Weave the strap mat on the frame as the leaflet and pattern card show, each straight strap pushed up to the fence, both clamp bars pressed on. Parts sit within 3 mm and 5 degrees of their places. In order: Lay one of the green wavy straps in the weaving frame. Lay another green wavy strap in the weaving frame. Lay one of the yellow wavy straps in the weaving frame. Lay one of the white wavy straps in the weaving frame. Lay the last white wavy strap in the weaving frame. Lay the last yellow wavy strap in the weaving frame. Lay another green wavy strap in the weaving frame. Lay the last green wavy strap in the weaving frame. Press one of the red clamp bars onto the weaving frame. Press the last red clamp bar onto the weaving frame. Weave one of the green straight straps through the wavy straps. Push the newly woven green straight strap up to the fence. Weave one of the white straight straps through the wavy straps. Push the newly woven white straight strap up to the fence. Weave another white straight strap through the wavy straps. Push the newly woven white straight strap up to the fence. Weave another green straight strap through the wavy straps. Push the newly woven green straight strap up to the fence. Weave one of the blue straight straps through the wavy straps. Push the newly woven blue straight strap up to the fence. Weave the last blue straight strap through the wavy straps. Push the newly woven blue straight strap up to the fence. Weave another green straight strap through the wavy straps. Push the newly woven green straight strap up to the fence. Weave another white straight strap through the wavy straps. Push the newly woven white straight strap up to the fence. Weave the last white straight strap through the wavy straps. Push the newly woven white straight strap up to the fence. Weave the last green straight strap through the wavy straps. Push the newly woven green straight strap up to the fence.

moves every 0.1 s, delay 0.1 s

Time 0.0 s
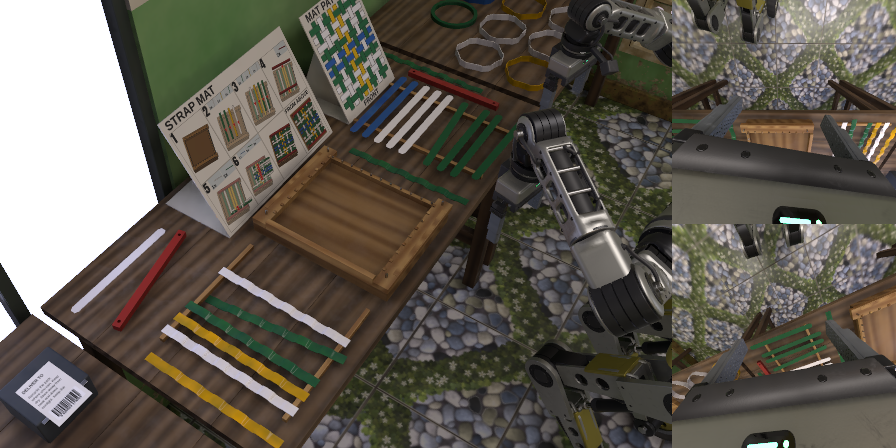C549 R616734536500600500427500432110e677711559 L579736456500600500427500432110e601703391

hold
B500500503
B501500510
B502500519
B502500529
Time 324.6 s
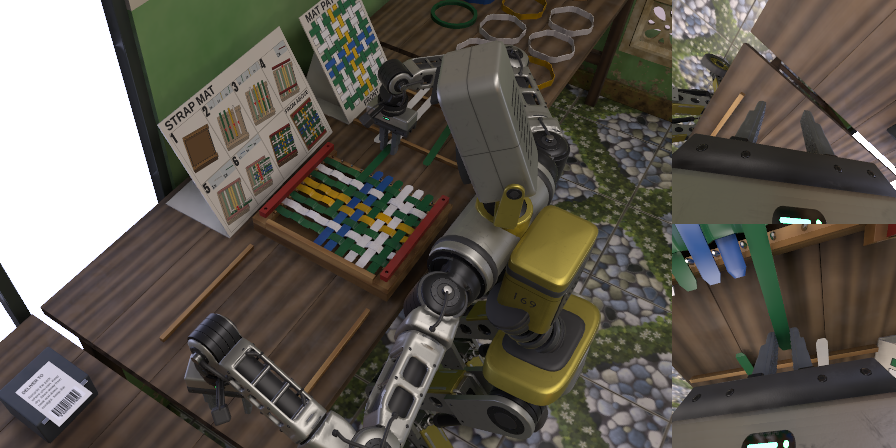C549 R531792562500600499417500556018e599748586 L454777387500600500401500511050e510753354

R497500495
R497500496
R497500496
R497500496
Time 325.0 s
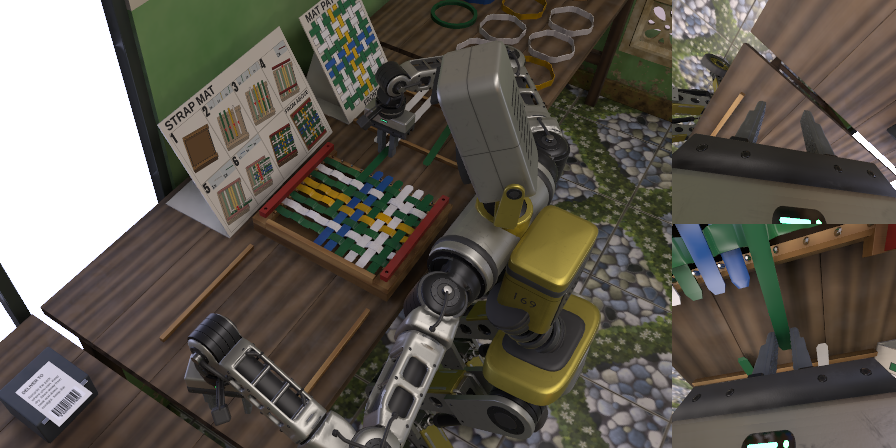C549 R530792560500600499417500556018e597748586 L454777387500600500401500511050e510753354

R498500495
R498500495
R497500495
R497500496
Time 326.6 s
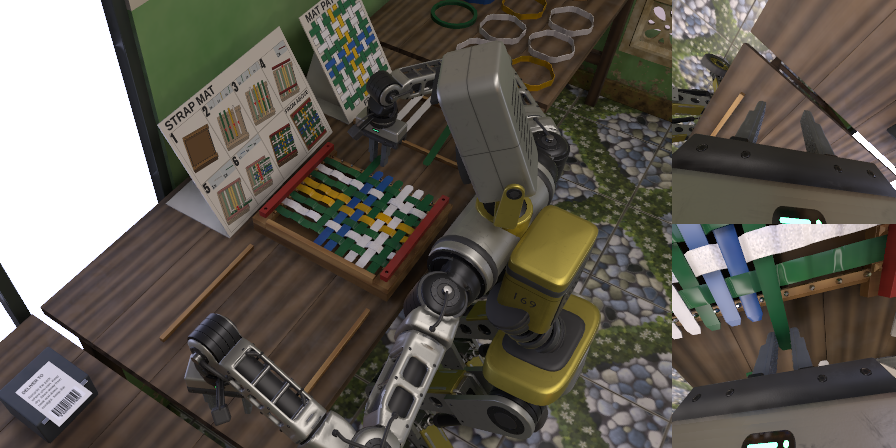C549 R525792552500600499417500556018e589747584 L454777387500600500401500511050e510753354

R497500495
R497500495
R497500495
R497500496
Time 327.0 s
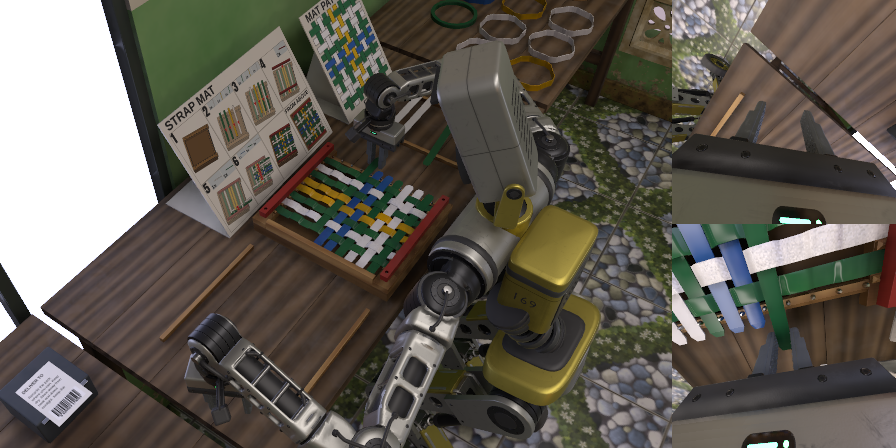C549 R524792550500600499417500556018e587747584 L454777387500600500401500511050e510753354

hold
hold
hold
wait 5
R500500500500500500514
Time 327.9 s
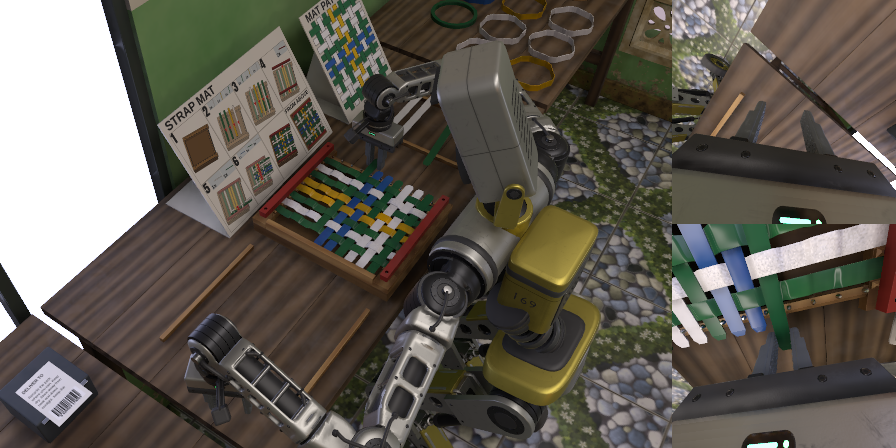C549 R523792549500600499417500556018e586747583 L454777387500600500401500511050e510753354

R500500500500500500506
hold
hold
R502500503
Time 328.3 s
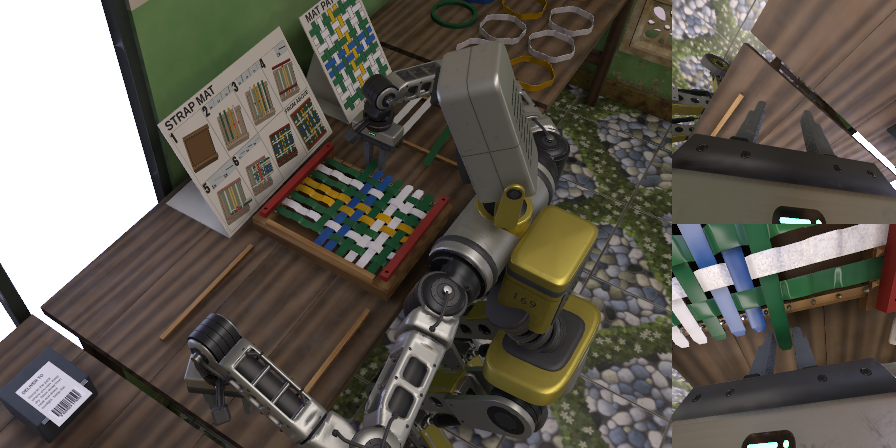C549 R523792549500600499417500556024e586747583 L454777387500600500401500511050e510753354

R506499510
R509499515
R510499516
R508500512
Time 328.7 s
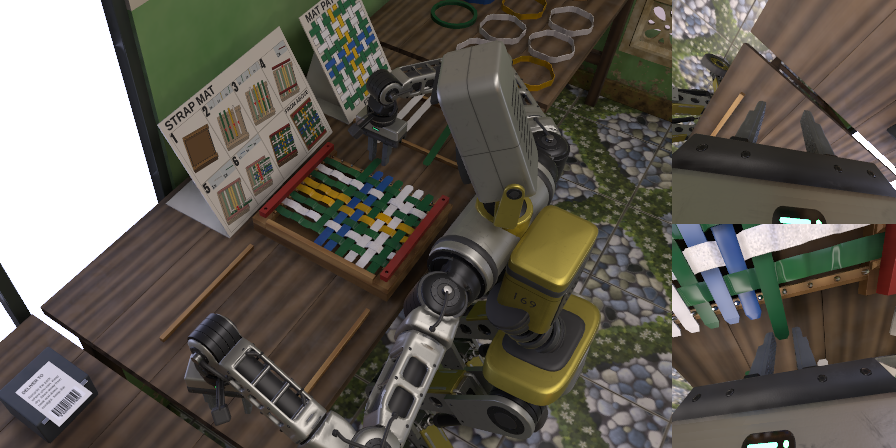C549 R526791554500600499417500556024e590747584 L454777387500600500401500511050e510753354

R504500506
Re501496500
Le499502501
hold
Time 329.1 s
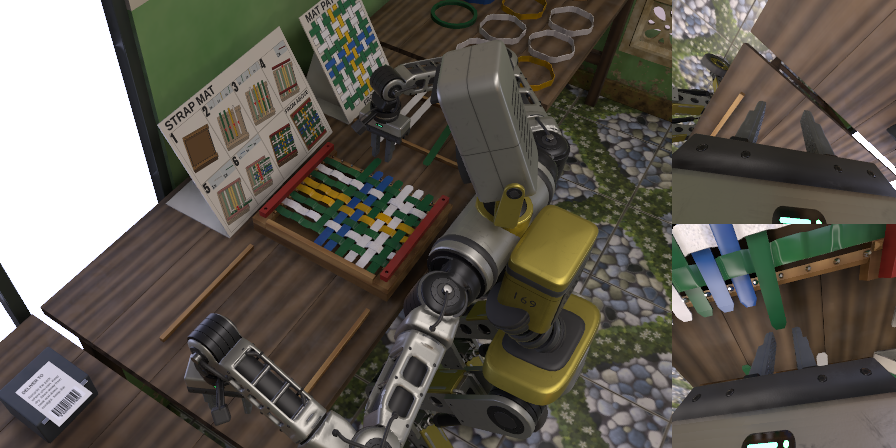C549 R527791556500600499417500556024e593747585 L454777387500600500401500511050e510752354

hold
hold
R500500500500500500476
hold
hold
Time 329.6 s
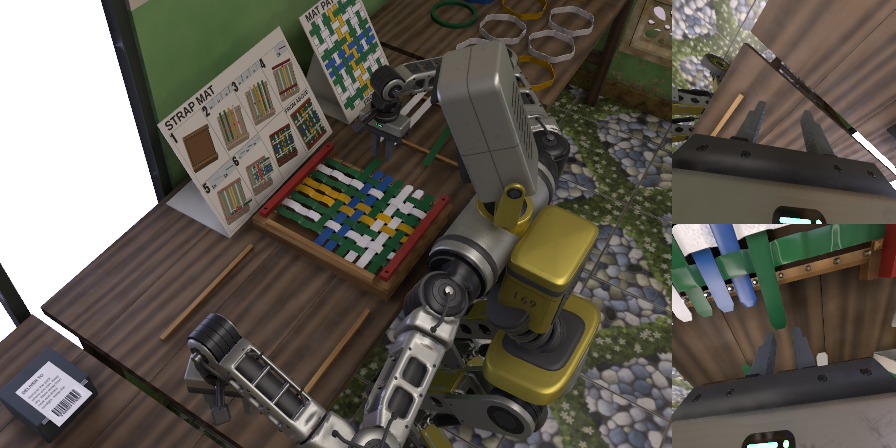C549 R527791556500600499417500556010e593747585 L454777387500600500401500511050e510753354

hold
R499500499
R498500498
R497500497
R496500496
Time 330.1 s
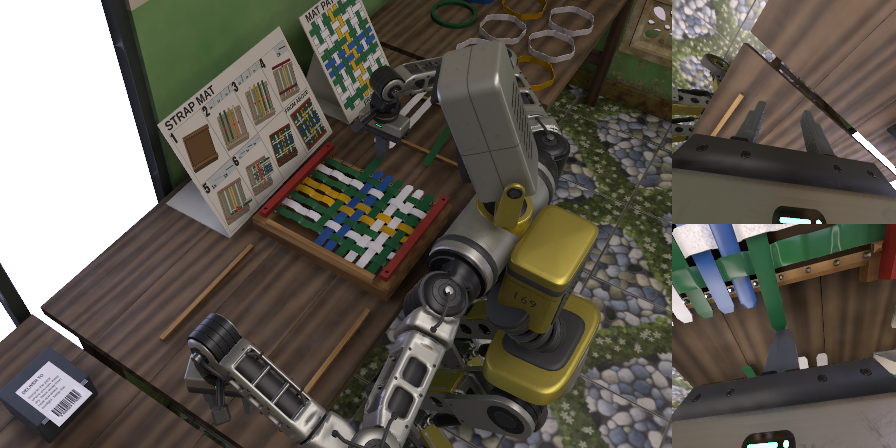C549 R527791556500600499417500556000e592747585 L454777387500600500401500511050e510753354

R496500495
R497500494
R497501494
R497501495
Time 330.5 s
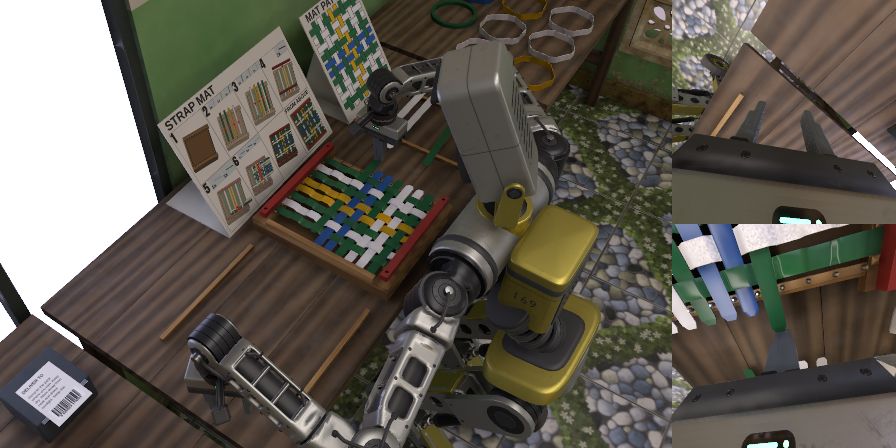C549 R525791554500600499417500556000e590747584 L454777387500600500401500511050e510753354

R497500495
R496500495
R496500495
R497500496
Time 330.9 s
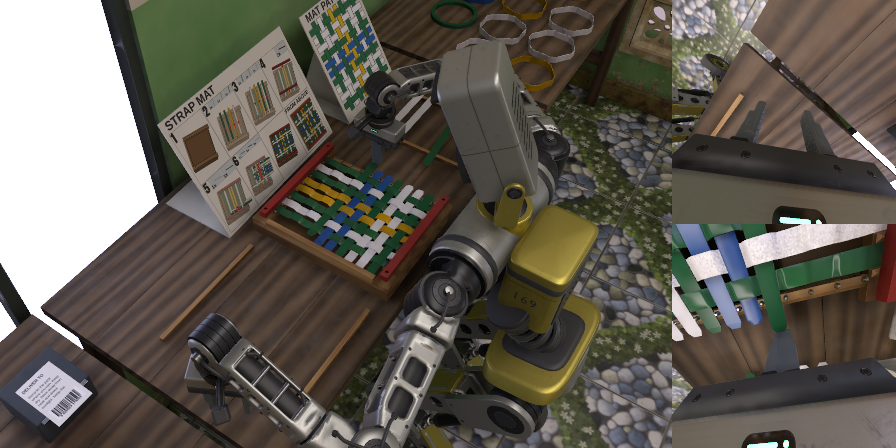C549 R524791552500600499417500556000e588747584 L454777387500600500401500511050e510753354

R497500496
R496500495
R497500495
R498500496
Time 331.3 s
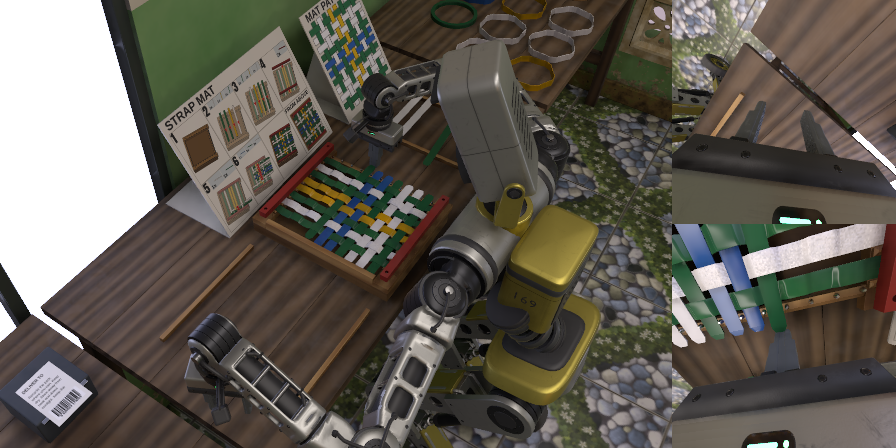C549 R522791550500600499417500556000e586747583 L454777387500600500401500511050e510753354

R498499497
R498500498
hold
R499501498
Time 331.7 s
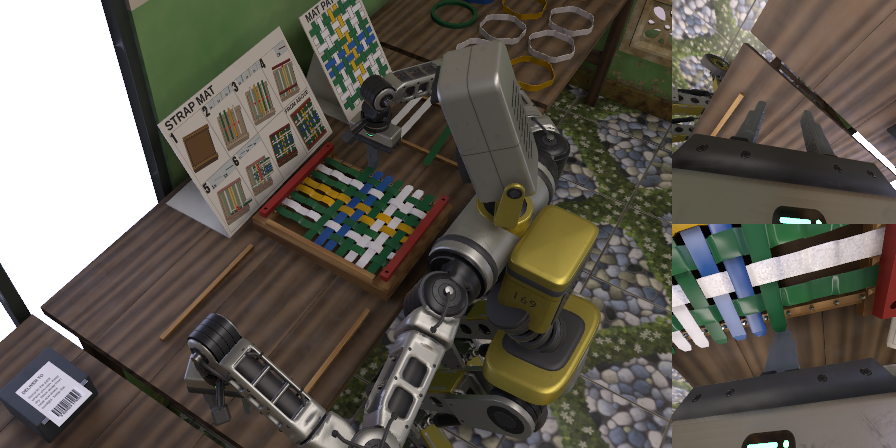C549 R521791548500600499417500556000e584747583 L454777387500600500401500511050e510753354

R499500498
R500500500
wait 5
R504499506
R509498514500500500525
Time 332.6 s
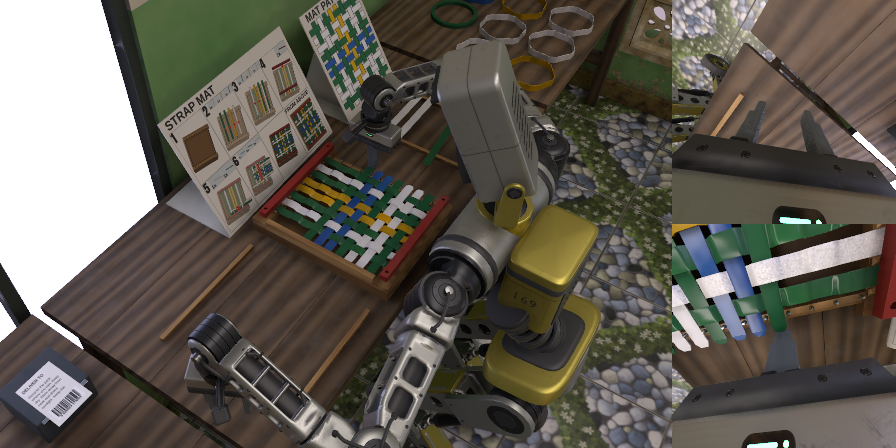C549 R521791548500600499417500556000e584747583 L454777387500600500401500511050e510753354

R515498522
R519498528
R523499535
R525501540
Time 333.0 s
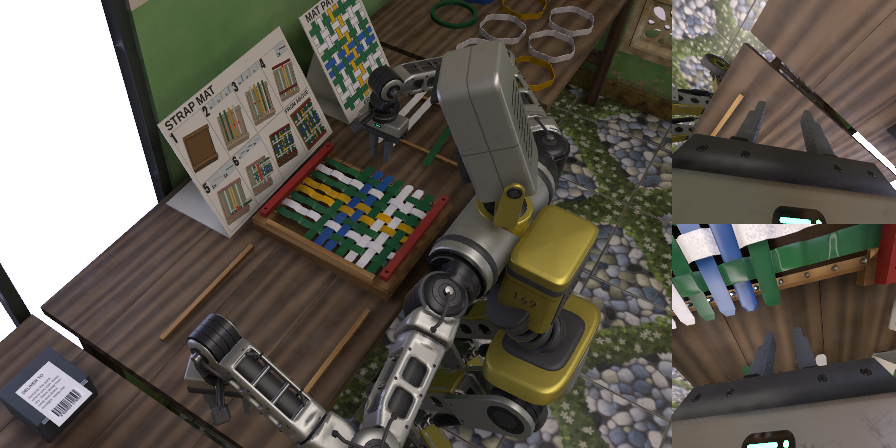C549 R526791555500600499417500556025e593747585 L454777387500600500401500511050e510753354

R526501543
R526500544
R527500544
R527501544
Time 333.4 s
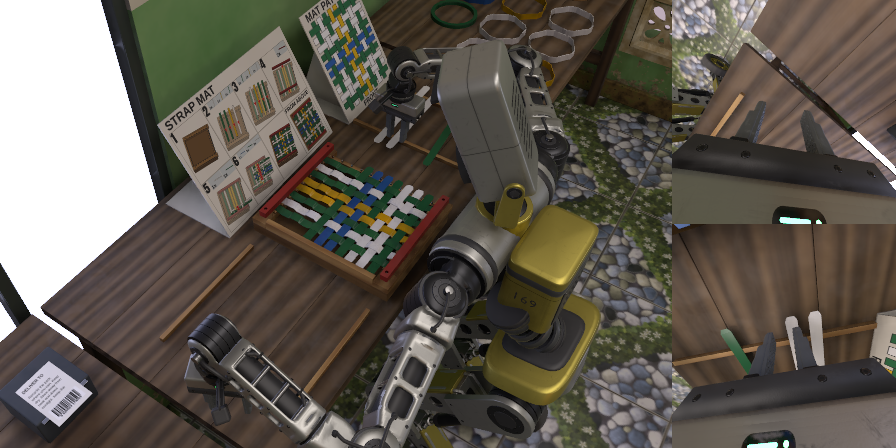C549 R537791573500600499417500556025e609748586 L454777387500600500401500511050e510753354

R526500544
R525499543501501500500
R525500541
R525501540
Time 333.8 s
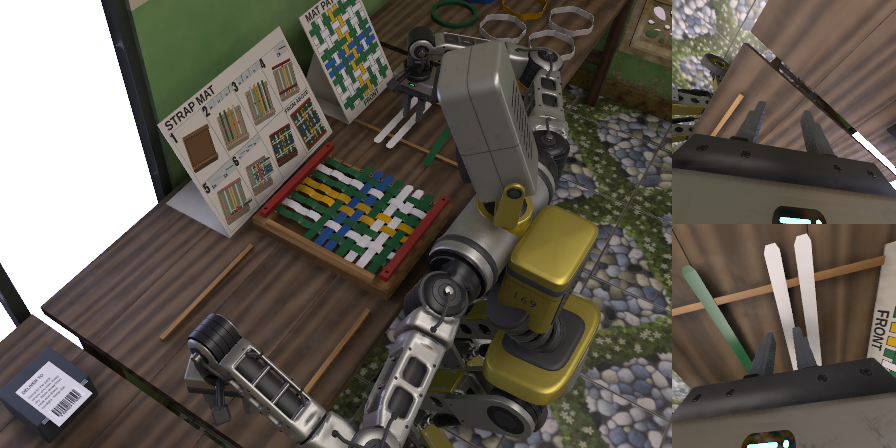C549 R550791595499600499417500556025e620749585 L454777387500600500401500511050e510753354

R525501541
R526501542e508497497
R524502538e506497498
R520504532e503499499
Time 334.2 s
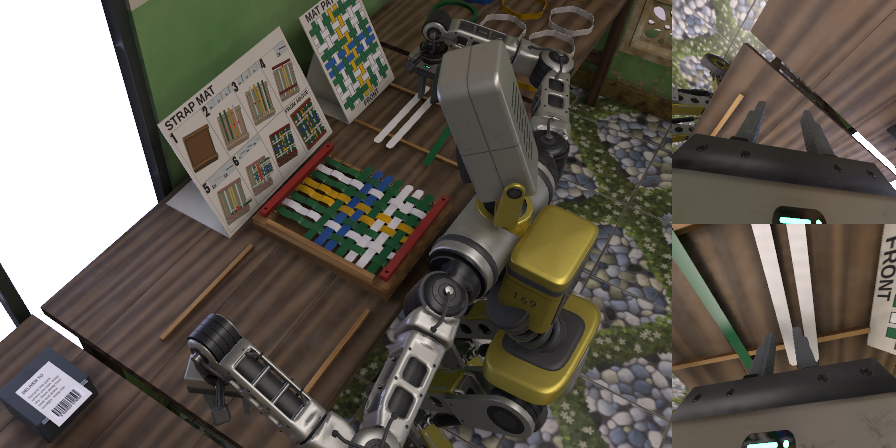C549 R561791613500600499417500556025e626748584 L454777387500600500401500511050e510753354

R513509523e501502500
R508512515e500502500
R503509507
hold
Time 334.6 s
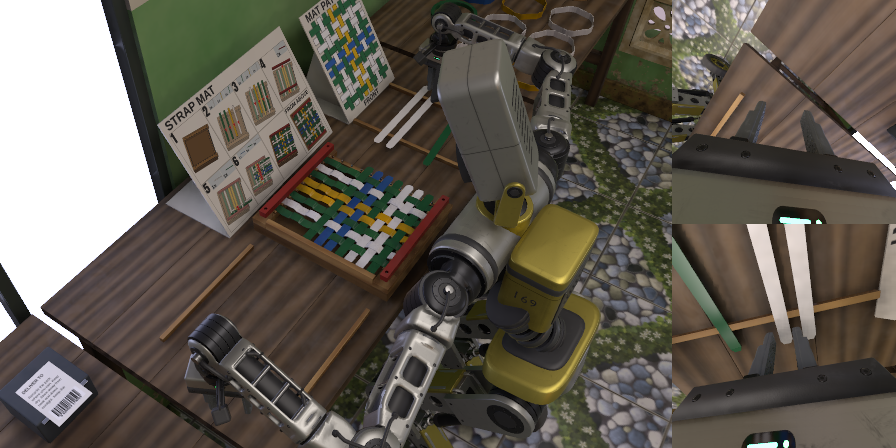C549 R567794623500600499417500556025e627749583 L454777387500600500401500511050e510753354

R500500500
hold
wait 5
R500501499
R500503499
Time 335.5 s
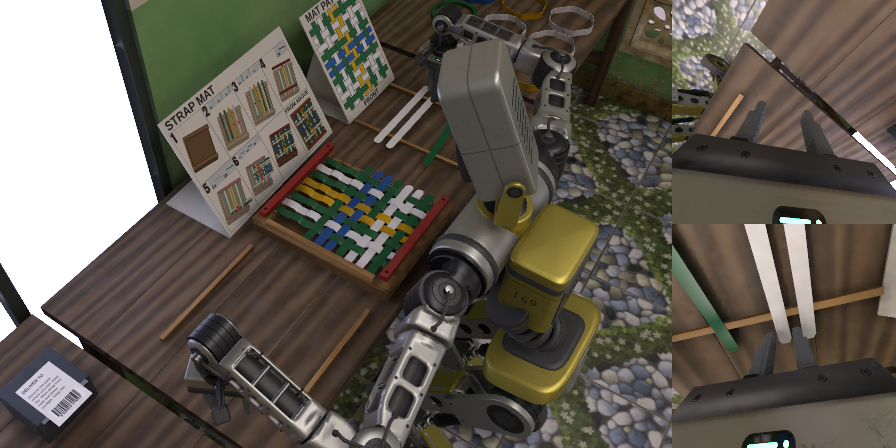C549 R567795624500600500417500556025e627749583 L454777387500600500401500511050e510753354

R501505499
R501506499
R500505499
R500504500
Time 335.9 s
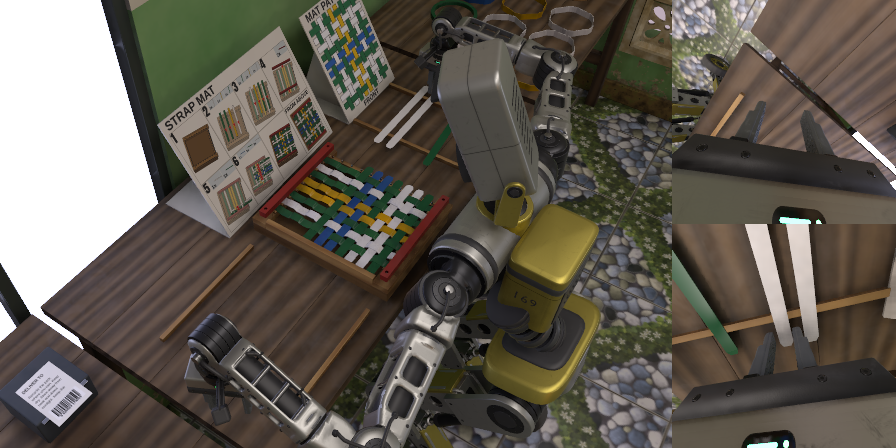C549 R567797623500600500417500556025e627749583 L454777387500600500401500511050e510753354

R500504500
R501503500
hold
R500500500
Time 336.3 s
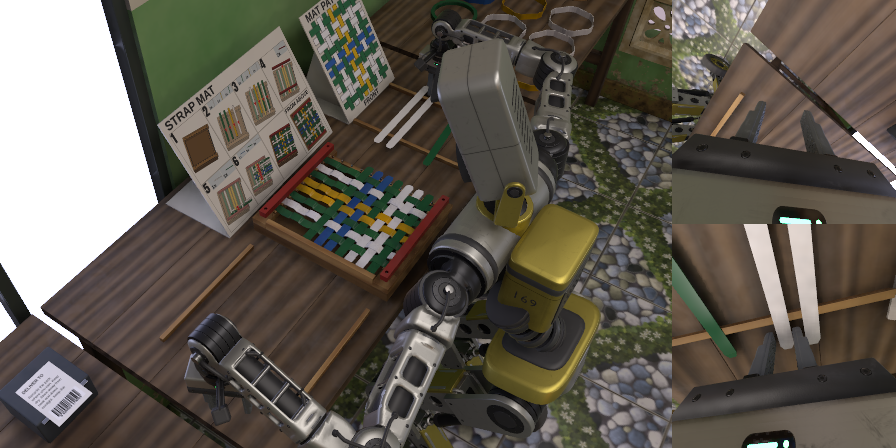C549 R567799623500600500417500556025e628750583 L454777387500600500401500511050e510753354

hold
hold
R500500500500500500489
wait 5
R500493500
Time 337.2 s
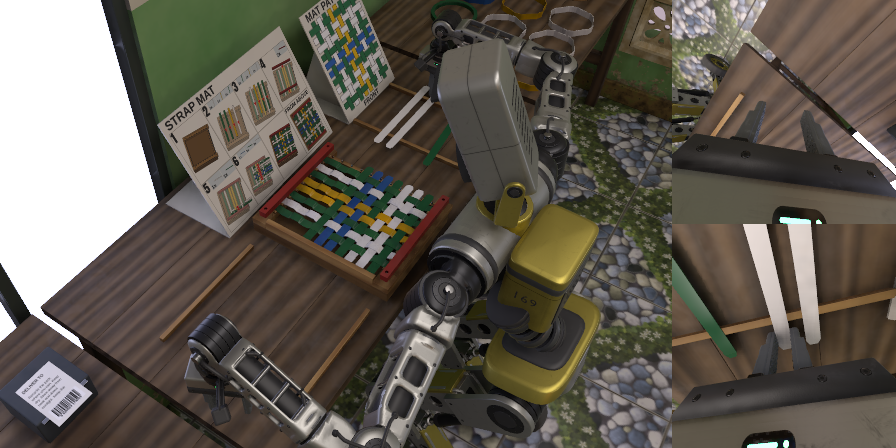C549 R568799623500600500417500556018e628750583 L454777387500600500401500511050e510753354

R499486499
R496482495
R490483489
R483487480
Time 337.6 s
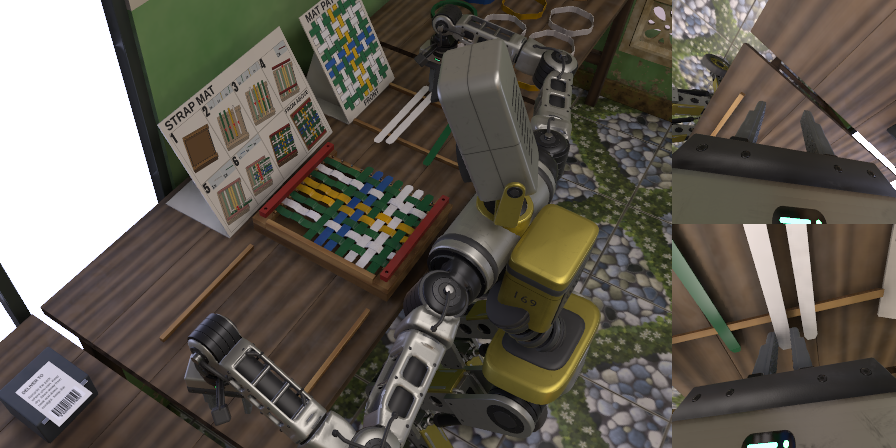C549 R567794622499600500417500556018e627749583 L454777387500600500401500511050e510753354

R477491473
R474494471
R475496471
R478499473
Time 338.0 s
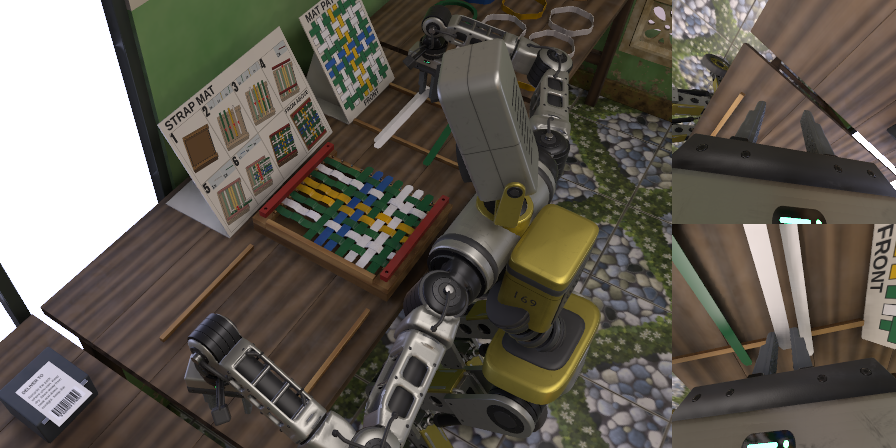C549 R558789612500600500417500556018e623748584 L454777387500600500401500511050e510753354

R483501476
R487502480e493497501 Le499500500
R490502485
R495501492
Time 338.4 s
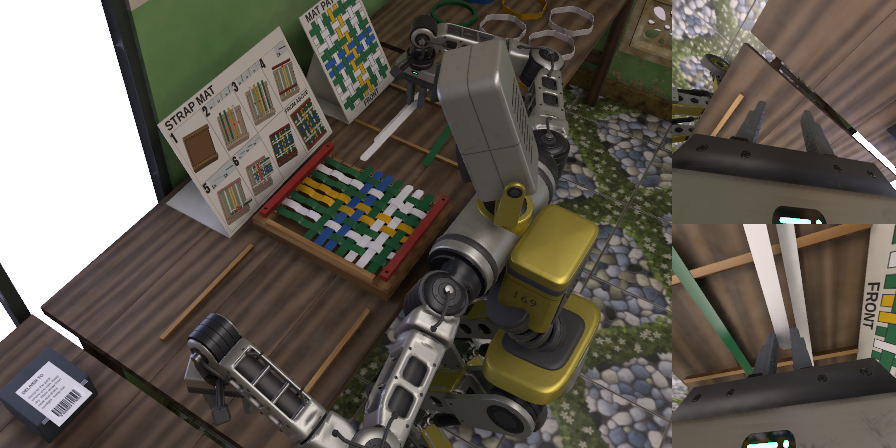C549 R551789602500600500417500556018e619748585 L454777387500600500401500511050e510753354

hold
hold
hold
hold
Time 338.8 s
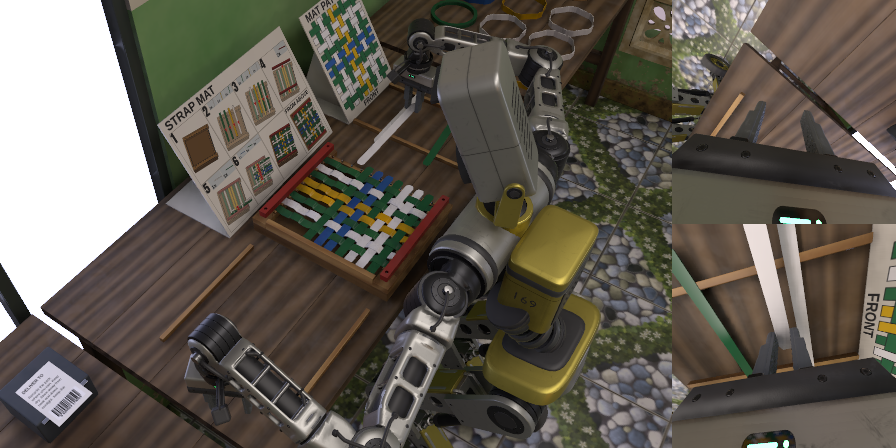C549 R549790599500600500417500556018e619748585 L454777387500600500401500511050e510753354

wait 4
R497501498
R495501496
R494502495
R495502495500499500500
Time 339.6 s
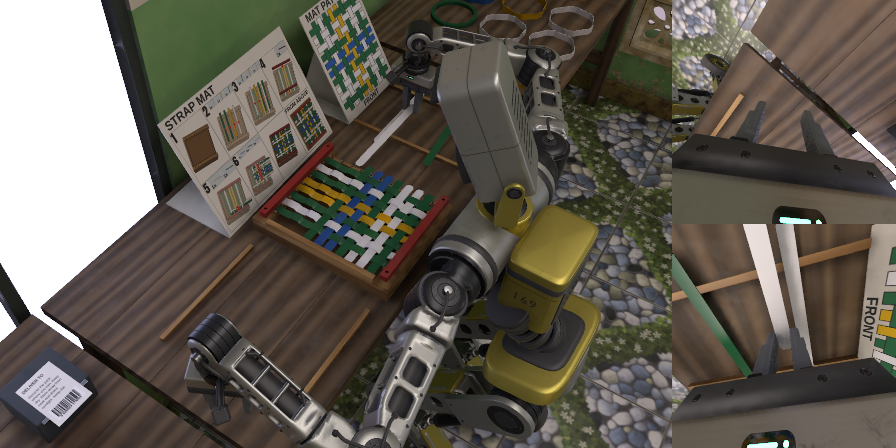C549 R547790598500600500417500556018e618748585 L454777387500600500401500511050e510753354

R496502497
R498502498
R499501499
hold
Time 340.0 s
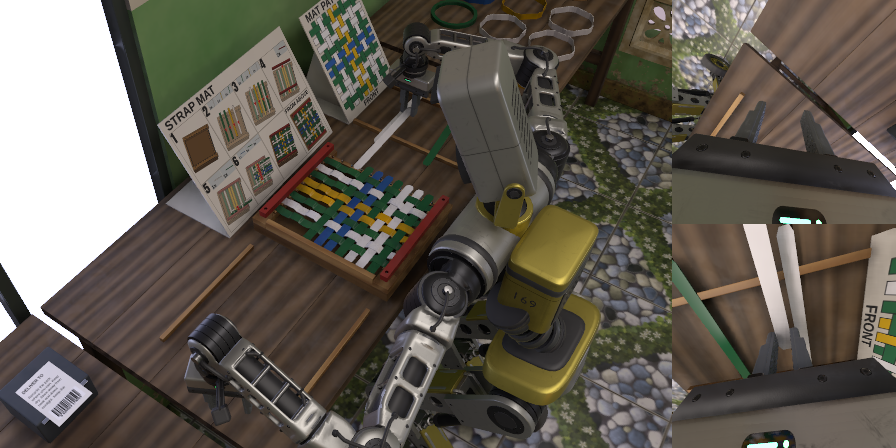C549 R546791597500600500417500556018e617748585 L454777387500600500401500511050e510753354

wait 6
R500500499
R499500497
R498500496
R498500495
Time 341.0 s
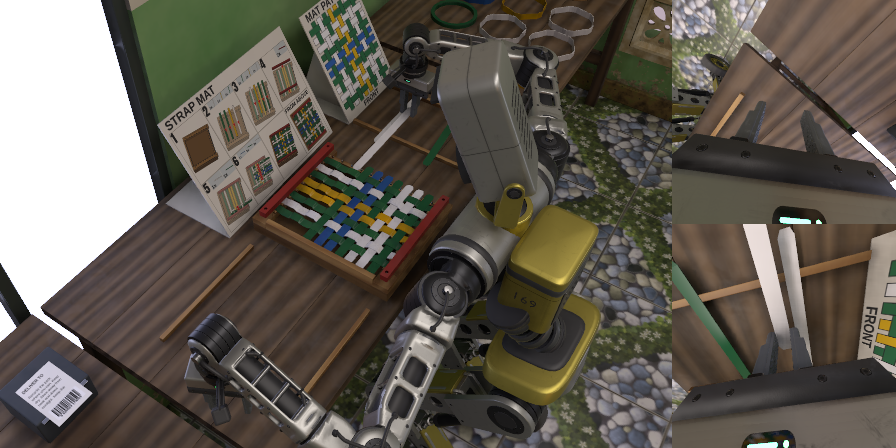C549 R546791596500600500417500556018e616748585 L454777387500600500401500511050e510753354

R498500495
R497500495
R497500495
R497500495
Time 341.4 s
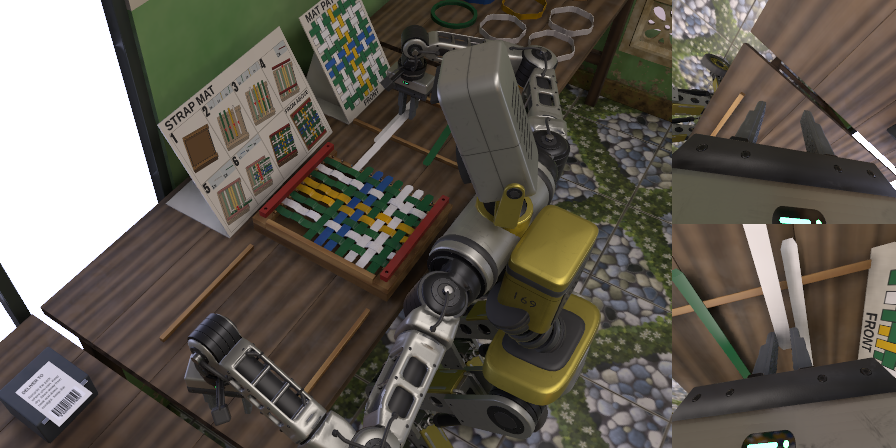C549 R545791594500600500417500556018e616748585 L454777387500600500401500511050e510753354

R497500495
R497501495
R497501495
R497500495
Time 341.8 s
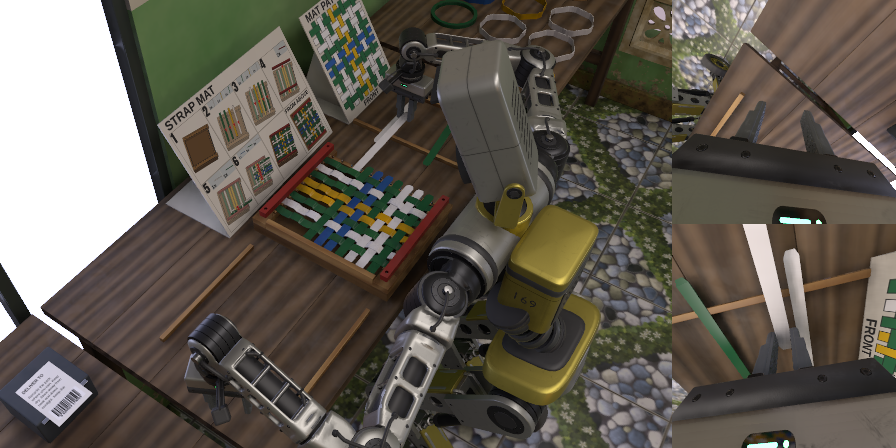C549 R544791592500600500417500556018e615748586 L454777387500600500401500511050e510753354

R497500495
R497500495
R497500495
R496500495
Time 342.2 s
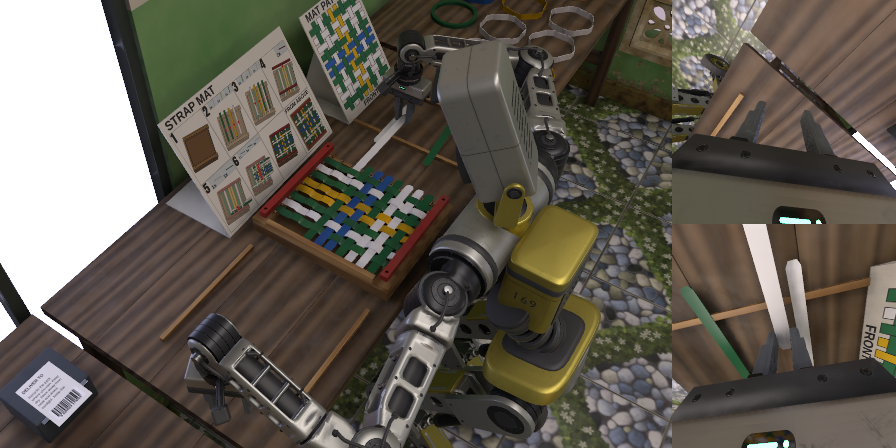C549 R542791590500600500417500556018e614748586 L454777387500600500401500511050e510753354

R496500496
R497500496
R497500496
R496499495
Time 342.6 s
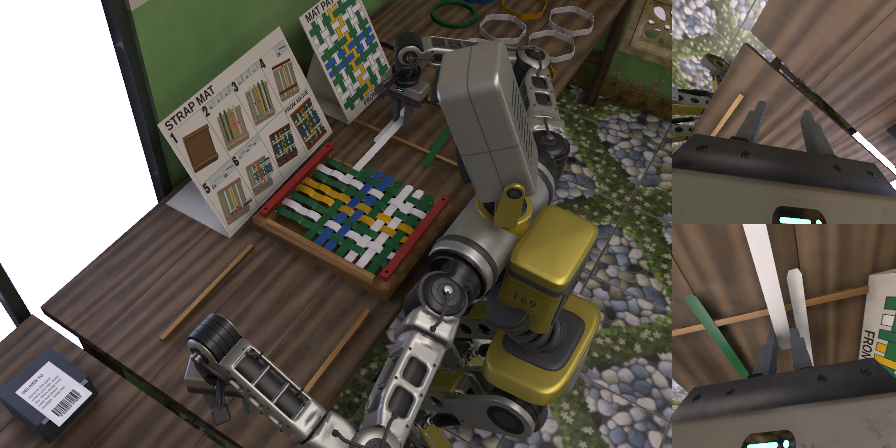C549 R541791588500600500417500556018e612748586 L454777387500600500401500511050e510753354

R496499495
R497500496
R497500496
R497500495
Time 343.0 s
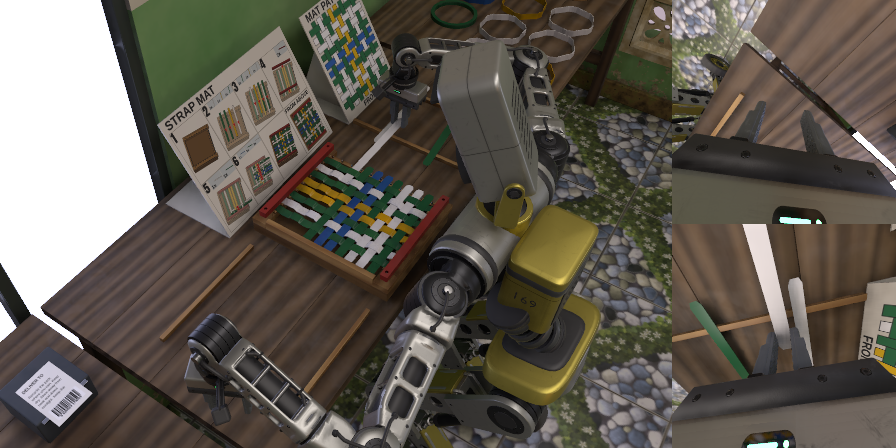C549 R539791586500600500417500556018e611748586 L454777387500600500401500511050e510753354

R497500495
R497500495
R496500496
R496500496
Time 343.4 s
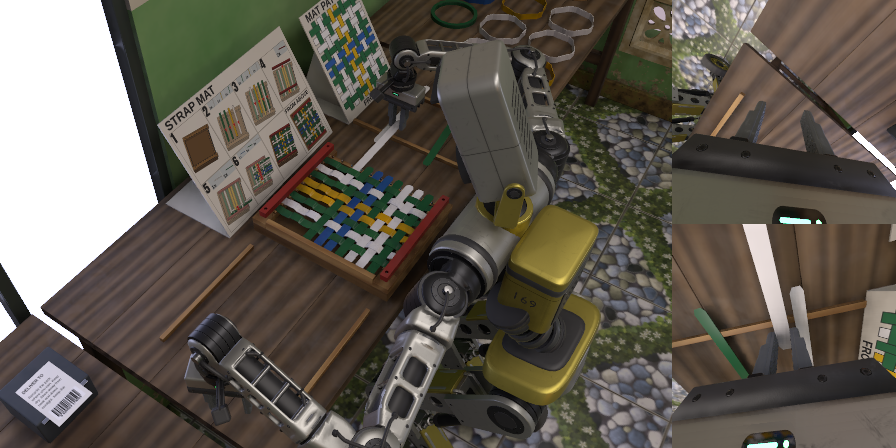C549 R538791584500600500417500556018e609748586 L454777387500600500401500511050e510753354

R497501496
R497501495
R497500495
R497499495
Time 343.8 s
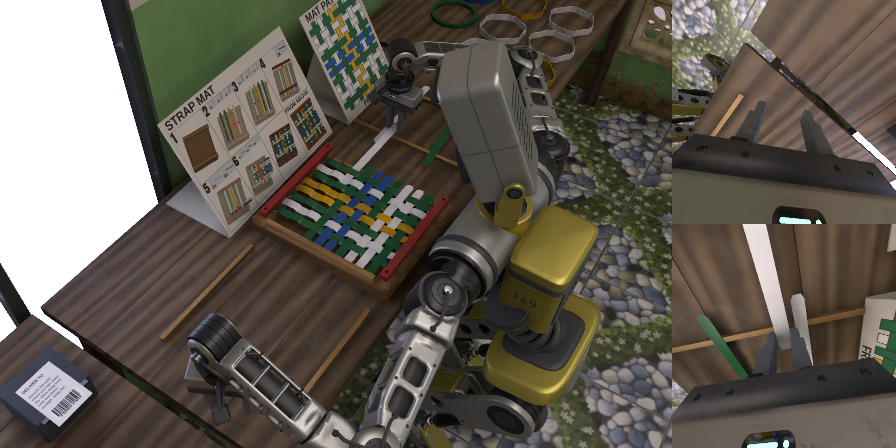C549 R536791582500600500417500556018e608748586 L454777387500600500401500511050e510753354

R496499495
R496500495
R496500496
R497500496
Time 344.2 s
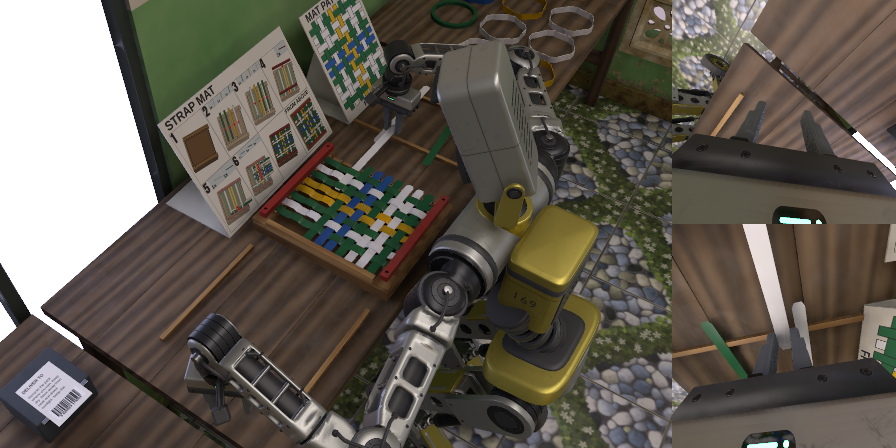C549 R535791580500600500417500556018e606748586 L454777387500600500401500511050e510753354

R496499495
R496499495
R497500495
R497500495
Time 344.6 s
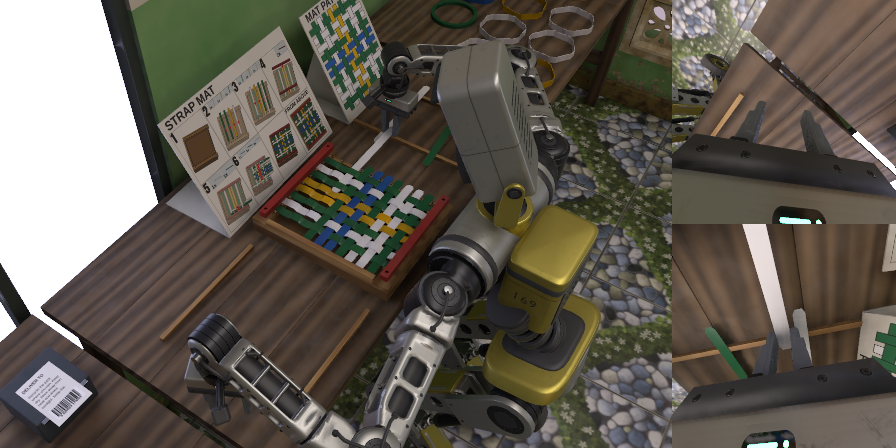C549 R533791578500600500417500556018e604748586 L454777387500600500401500511050e510753354

R497500495
R497500495
R497500495
R497500495
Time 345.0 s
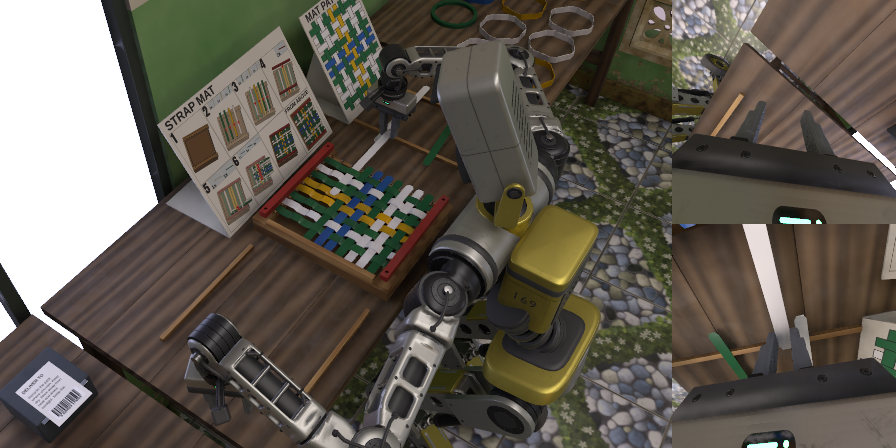C549 R532791575500600500417500556018e603748586 L454777387500600500401500511050e510753354

R497500496
R497500496
R496500495
R496500495
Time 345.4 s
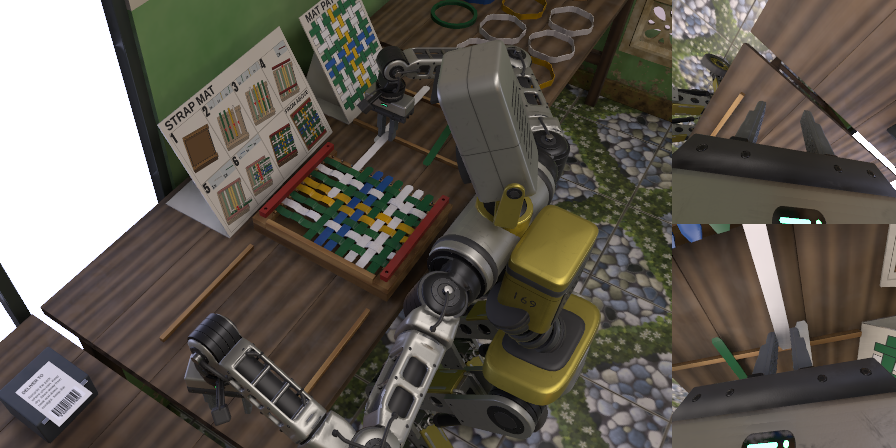C549 R531791574500600500417500556018e601748586 L454777387500600500401500511050e510753354

R496499496
R497499496
R497499495
R496500495
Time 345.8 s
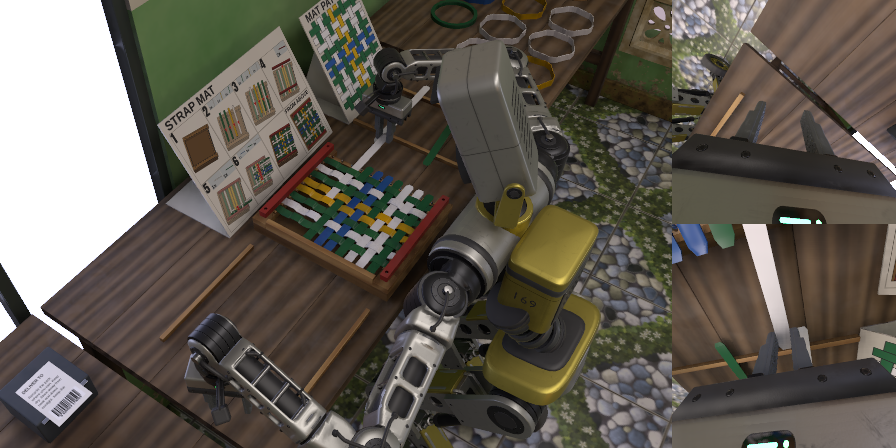C549 R529790571500600500417500556018e599748586 L454777387500600500401500511050e510753354

R496500496
R496500496
R497500495
R497500495
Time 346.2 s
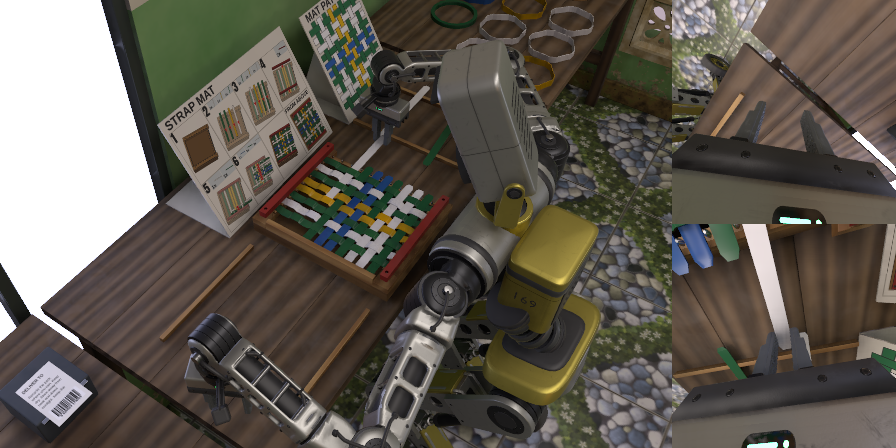C549 R527790569500600500417500556018e597748586 L454777387500600500401500511050e510753354

R496500495
R496500495
R497500495
R497500495
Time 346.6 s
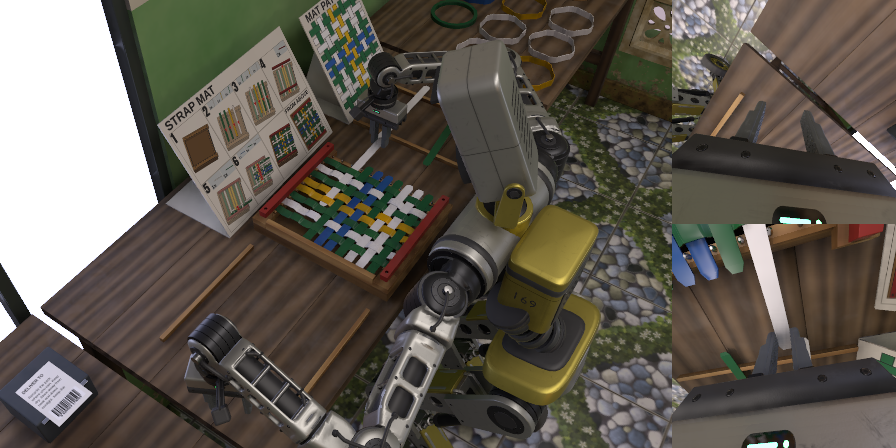C549 R526790567500600500417500556018e595748585 L454777387500600500401500511050e510753354

R496501495
R496501496e496496499
R497500496
R497499495
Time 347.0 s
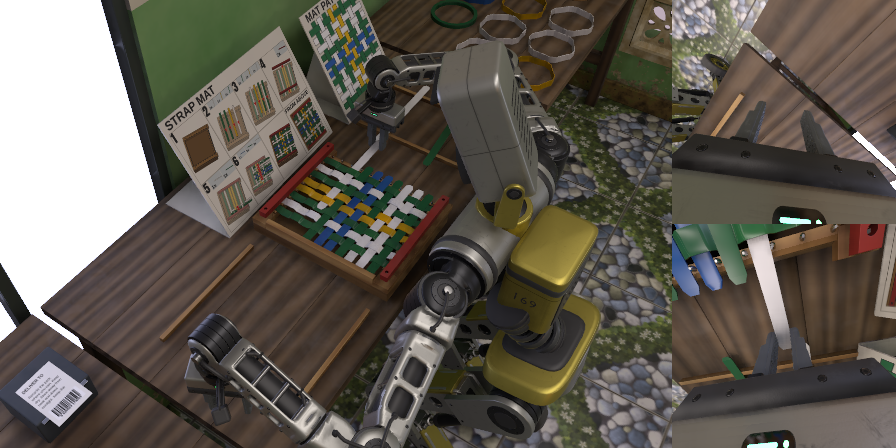C549 R524791565500600500417500555018e593747585 L454777387500600500401500511050e510753354

R497500494
R497501495
R497501495
R497500495
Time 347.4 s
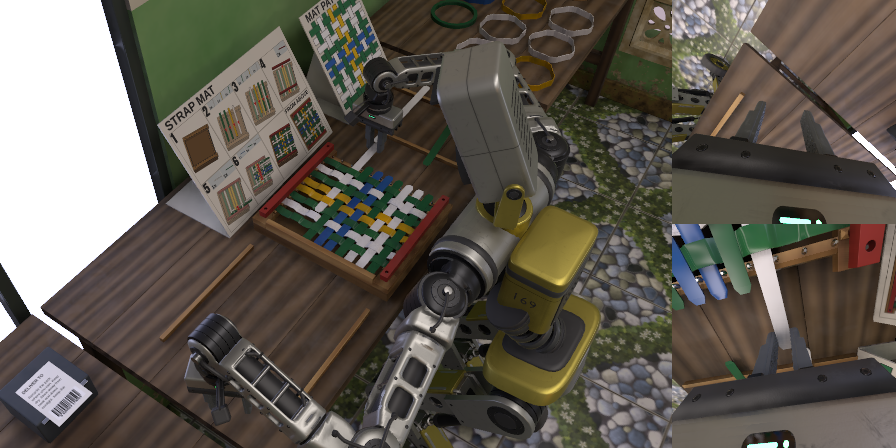C549 R523791563500600500417500556018e591747585 L454777387500600500401500511050e510753354

R497500495
R497500495
R497500495
R497500495
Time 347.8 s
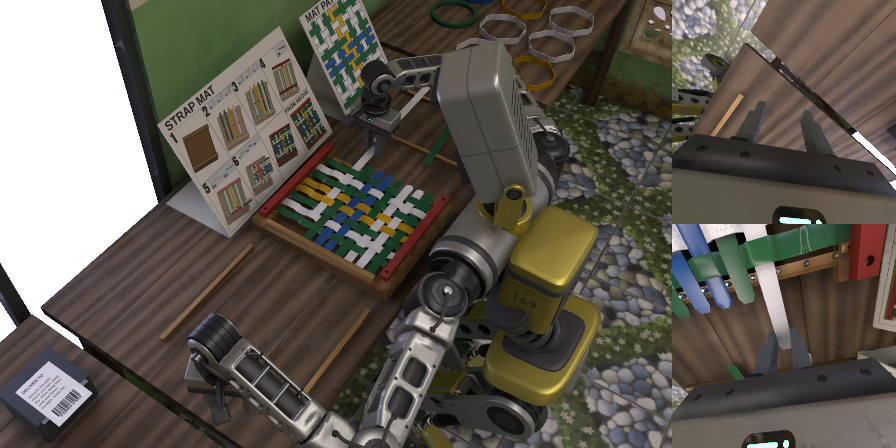C549 R522791561500600500417500556018e590747584 L454777387500600500401500511050e510753354

R497500495
R497500496
R497500496
R497500495
